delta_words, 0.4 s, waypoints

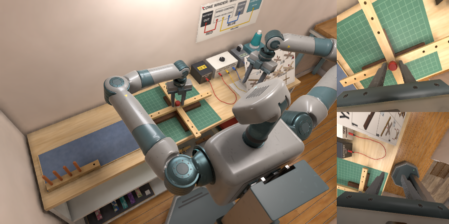R 450 852 833, -11 99 -9, 64 0 -77, 60. L 79 1008 823, 0 100 -1, 97 0 23, 45. Base. Camera 1101, 2 80 60, 100 -3 0

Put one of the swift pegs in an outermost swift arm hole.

R right 0 L up 45 near 1 tipaway 0 B500500500
